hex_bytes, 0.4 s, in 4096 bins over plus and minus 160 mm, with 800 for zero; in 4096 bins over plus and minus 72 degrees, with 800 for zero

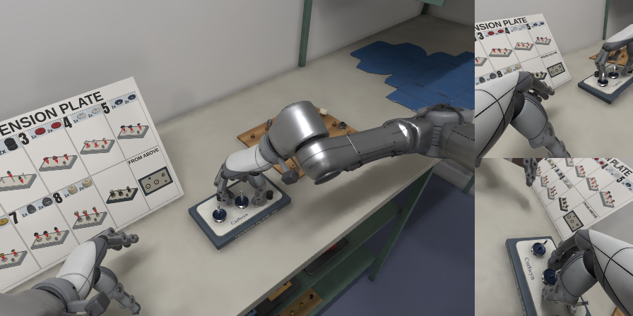R -12 554 462, 0 100 0, -97 0 22, 41, tips 14 22 134, 26 79 136, 6 79 135, -11 44 71. L -206 523 277, 38 89 26, 31 15 -94, 104, tips 9 10 133, 25 -112 135, 6 -113 135, -11 -113 131. Base. Camera 601, -3 68 73, 100 4 0

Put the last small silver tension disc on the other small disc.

7E08055A58008008009948008008008008008008107D77FD8008008007FC7FD802800800800000800800800800800800800800800800800800800800800
